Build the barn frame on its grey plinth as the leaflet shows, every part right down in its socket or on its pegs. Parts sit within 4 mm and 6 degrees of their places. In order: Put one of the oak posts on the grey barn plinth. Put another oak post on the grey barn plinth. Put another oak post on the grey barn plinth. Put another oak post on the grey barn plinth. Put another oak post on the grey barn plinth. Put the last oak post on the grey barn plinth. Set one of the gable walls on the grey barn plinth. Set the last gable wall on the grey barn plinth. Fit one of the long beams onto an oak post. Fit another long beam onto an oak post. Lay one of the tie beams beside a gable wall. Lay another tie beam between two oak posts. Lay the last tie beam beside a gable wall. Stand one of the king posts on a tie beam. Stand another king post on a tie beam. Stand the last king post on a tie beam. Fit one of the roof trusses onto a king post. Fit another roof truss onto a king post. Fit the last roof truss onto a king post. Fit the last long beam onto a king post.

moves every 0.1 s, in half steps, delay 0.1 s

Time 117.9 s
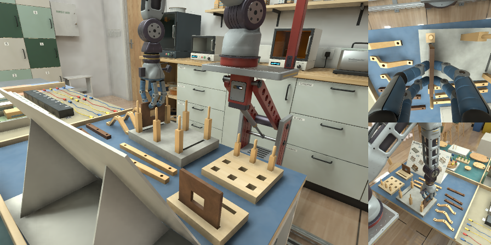C521 R473551447500600500572500431001t519495646i518513646m482512646r482494646e491395457

R498510501498496497500
R498508501498498497500
R500506503
hold
R500500500500498500500
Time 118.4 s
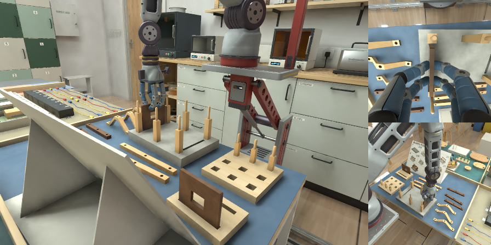C521 R473553448502600498574497432001t519495646i518513646m482512646r482494646e489397458

hold
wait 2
R500500497
R502500496
R502502496499500498500
hold
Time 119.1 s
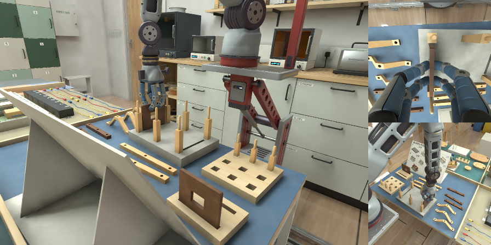C521 R473553447502600498574497433001t519495646i518513646m482512646r482494646e489397457

R500504500
R500504500
R500506500
R500506500
R500500500
